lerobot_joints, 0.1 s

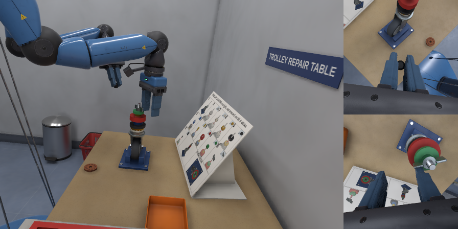R joints -18 22 80 0 -102 -8, 547 -67 236, 0 0 -100, -42 91 0, 50. L joints 7 -8 118 33 -97 116, 431 139 276, 24 -52 -82, -90 -43 0, 15. Torso joints 845. Base. Camera 420 -838 499, 24 91 -33, 97 -22 12
{"right_j1.pos": -17.6, "right_j2.pos": 22.2, "right_j3.pos": 80.4, "right_j4.pos": 0.2, "right_j5.pos": -102.4, "right_j6.pos": -7.5, "right_grip.pos": 54, "left_j1.pos": 7.3, "left_j2.pos": -7.8, "left_j3.pos": 118.0, "left_j4.pos": 33.3, "left_j5.pos": -96.7, "left_j6.pos": 115.9, "left_grip.pos": 16, "t1.pos": 845.0, "forward.pos": 0.0, "left.pos": 0.0, "turn_left.pos": 0.0}

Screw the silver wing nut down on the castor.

{"right_j1.pos": -17.4, "right_j2.pos": 15.5, "right_j3.pos": 90.1, "right_j4.pos": -0.1, "right_j5.pos": -105.6, "right_j6.pos": -7.8, "right_grip.pos": 53, "left_j1.pos": 7.4, "left_j2.pos": -7.9, "left_j3.pos": 118.1, "left_j4.pos": 33.2, "left_j5.pos": -96.7, "left_j6.pos": 115.8, "left_grip.pos": 0, "t1.pos": 845.0, "forward.pos": -0.1, "left.pos": -0.2, "turn_left.pos": 0.0}
